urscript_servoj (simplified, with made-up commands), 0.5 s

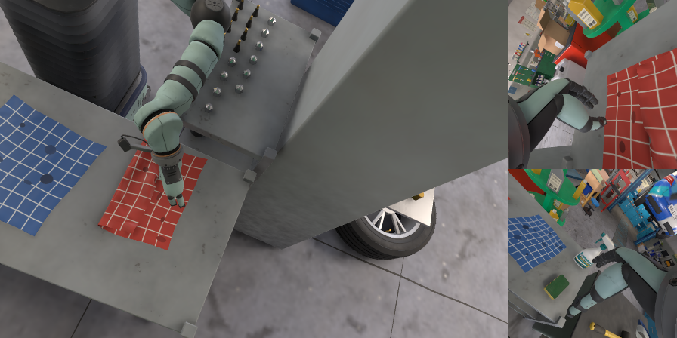R joints 141 45 -91 110 -110 93 -114, 404 23 1200, 0 0 -100, 100 0 0, 81, tips 13 -10 103, 18 89 104, 3 90 105. L joints 47 82 -40 75 78 -80 74, 534 600 958, -9 8 -99, -73 -68 1, 27, tips 13 -20 104, 18 -59 106, 4 -59 105. Torso joints 251. Camera 775 655 1765, -43 12 -90, -33 90 27
right: servoj([2.4660, 0.7782, -1.5862, 1.9165, -1.9221, 1.6229, -1.9811])
right: rq_move(0)
right: set_thumb([0.013, -0.010, 0.103])
right: set_index([0.018, 0.089, 0.104])
right: set_middle([0.003, 0.090, 0.105])
left: servoj([0.8234, 1.4271, -0.7055, 1.3096, 1.3674, -1.3938, 1.2877])
left: rq_move(171)
left: set_thumb([0.013, -0.020, 0.104])
left: set_index([0.018, -0.059, 0.106])
left: set_middle([0.004, -0.059, 0.105])
set_torso([0.251])

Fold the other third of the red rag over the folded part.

left: servoj([0.9559, 1.2241, -0.7413, 0.9697, 1.1871, -1.1593, 0.7505])
left: rq_move(170)
left: set_thumb([0.013, -0.019, 0.104])
left: set_index([0.017, -0.060, 0.105])
